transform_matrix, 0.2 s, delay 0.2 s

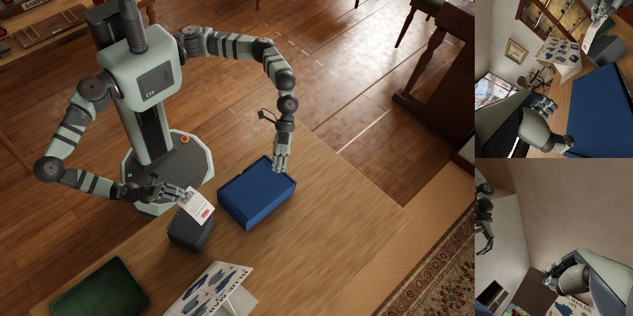R 548 -194 947, 79 58 -19, 22 2 97, 0, tips 12 35 104, 20 42 105, 4 45 104, -9 36 47. L 652 117 948, 14 -16 -98, -65 73 -21, 51, tips 12 -7 104, 18 -71 105, 4 -71 105, -10 -71 102. Base. Camera 1063 -432 2017, -40 36 -84, 66 75 1
right matrix: -0.573 0.225 0.788 0.548 0.811 0.018 0.584 -0.194 0.117 0.974 -0.193 0.947; gripper: 0.000; thumb: 0.012 0.035 0.104; index: 0.020 0.042 0.105; middle: 0.004 0.045 0.104; ring: -0.009 0.036 0.047
left matrix: -0.749 -0.647 0.144 0.652 -0.663 0.732 -0.156 0.117 -0.005 -0.212 -0.977 0.948; gripper: 0.051; thumb: 0.012 -0.007 0.104; index: 0.018 -0.071 0.105; middle: 0.004 -0.071 0.105; ring: -0.010 -0.071 0.102
base: 0.000 0.000 0.000

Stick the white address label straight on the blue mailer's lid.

right matrix: -0.517 0.240 0.822 0.562 0.844 -0.020 0.537 -0.144 0.146 0.971 -0.192 0.944; thumb: 0.015 0.050 0.098; index: 0.017 0.032 0.101; middle: 0.004 0.039 0.102; ring: -0.009 0.037 0.046
left matrix: -0.749 -0.647 0.144 0.652 -0.663 0.732 -0.156 0.118 -0.005 -0.212 -0.977 0.947; gripper: 0.050; index: 0.018 -0.070 0.105; middle: 0.003 -0.070 0.106
